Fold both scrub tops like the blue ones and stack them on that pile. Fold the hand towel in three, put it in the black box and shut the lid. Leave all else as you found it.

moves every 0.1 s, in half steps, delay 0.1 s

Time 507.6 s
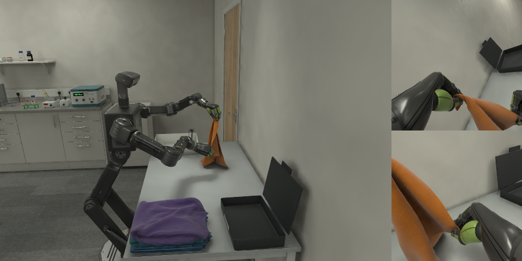C517 R524667678548563561583489445000t513539625i522551626m502549625r488547621l473549610e462639590 L533616700536590474427544553000t515460626i522447626m504451627r487453622l473452609e448616772

R493434458477490492500e506448459 L484458499498488496500
R495432459479490494500t507540478e503448462 L483460500498488496500
R495432459479490494500e500446465 L484464502500490497500
R493432458480492492500e496446460 L485464505500490497500
R492432459480492492500 L485468505498490496500
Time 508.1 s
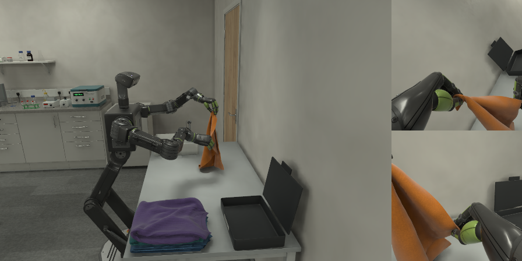C517 R522650667547571551586473457000t513539625i522551626m502549625r488547621l473549610e463624579 L530606701541588477424547544000t515460626i522447626m504451627r487453622l473452609e447611773

R493432463479490494500 L483470503497490497500
R493430466479490494500 L483472503499490499500
R493430466481490493500e488448469 L483472500500488497500
R495430465481492493500e486446471 L484472499498488496500
R495430468480492492500e485448475 L484474496498490496500e504494496
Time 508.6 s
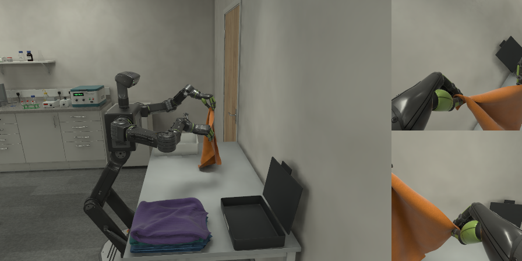C517 R521632657548577542587461471000t513539624i522551626m502549625r488547621l473549610e460610570 L526598702546587480421550535000t515460626i522447626m504451627r487453622l473452609e447608774

R493428469479492494500 L483476495500490497500e504488498
R492426471480492495500 L481476493500490497500
R492422471481492493500 L483474495498490496500
R492422471480490492500 L481474493498490496500
R492424473479490494500 L483474492499490499500
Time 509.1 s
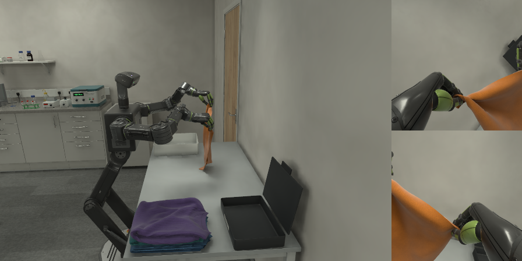C517 R520613649551581530586451486000t513539624i522551626m502549625r488547621l473549610e456597563 L523592701551585484420553527000t515460626i522447626m504451627r487453622l473452609e448605774

R495426476479492494500e481454488 L483474492499490499500
R495426479480492492500e481456491 L483472489500488497500
R492426479480490492500e480462489 L481470488498488496500
R491424478479490494500 L481470485498488496500
R492426479479490494500 L483470484500488497500
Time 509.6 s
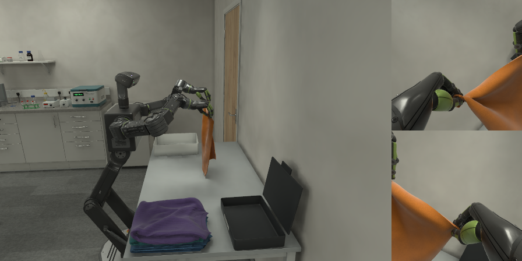C517 R519593642553582519583445504000t513539624i522551626m502549625r488547621l473549610e451586560 L519585698554583488419556518000t515460626i522448626m504451627r487453622l473452609e450601771

R494436483481492493500 L487476485500490497500
R494452489487494493500i496475487 L490482488500494497500
R496472496493498496500 L494488495
L497494500500498500500
hold
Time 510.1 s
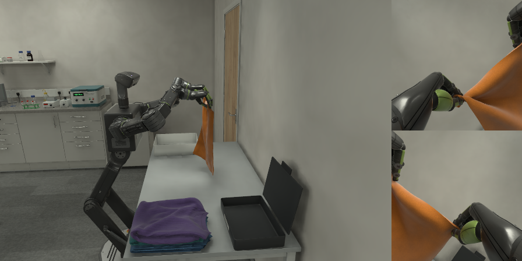C517 R518581639556582511580442515000t513540624i522551626m502549625r488547621l473549610e448579560 L516581695557582491419557513000t514460626i522448626m504451627r487453622l473452609e453596766

L497500503
hold
hold
hold
hold
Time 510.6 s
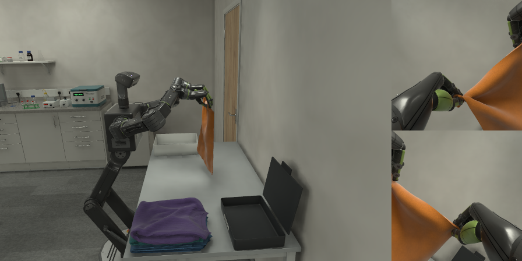C517 R518581639556582511580442515000t513540624i522551626m502549625r488547621l473549610e448579560 L516581695557582491419557513000t514460626i522448626m504451627r487453622l473452609e453596766

hold
hold
hold
hold
hold
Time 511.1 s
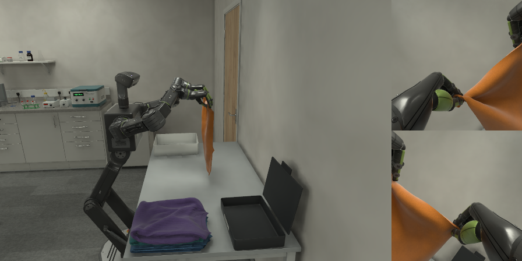C517 R518581639556582511580442515000t513540624i522551626m502549625r488547621l473549610e448579560 L516581695557582491419557513000t514460626i522448626m504451627r487453622l473452609e453596766

hold
hold
hold
hold
hold
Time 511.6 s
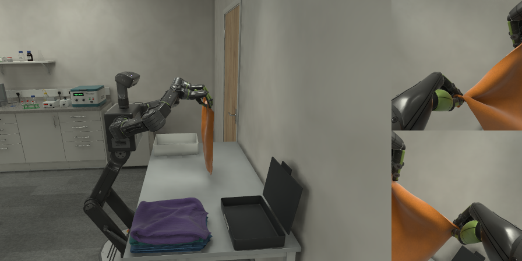C517 R518581639556582511580442515000t513540624i522551626m502549625r488547621l473549610e448579560 L516581695557582491419557513000t514460626i522448626m504451627r487453622l473452609e453596766

hold
hold
hold
hold
hold
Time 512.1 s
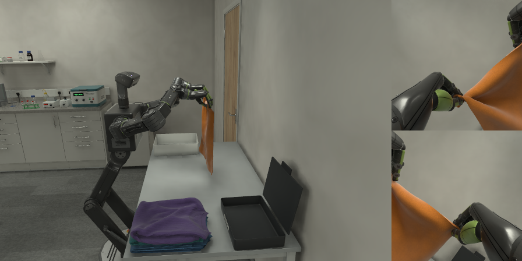C517 R518581639556582511580442515000t513540624i522551626m502549625r488547621l473549610e448579560 L516581695557582491419557513000t514460626i522448626m504451627r487453622l473452609e453596766

hold
hold
hold
hold
hold
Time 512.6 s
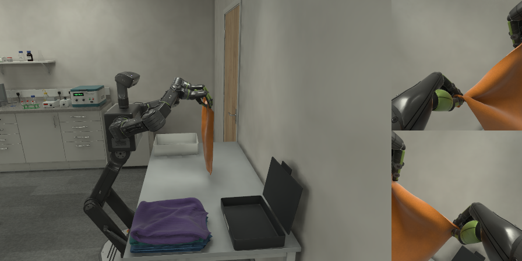C517 R518581639556582511580442515000t513540624i522551626m502549625r488547621l473549610e448579560 L516581695557582491419557513000t514460626i522448626m504451627r487453622l473452609e453596766

hold
hold
hold
hold
hold
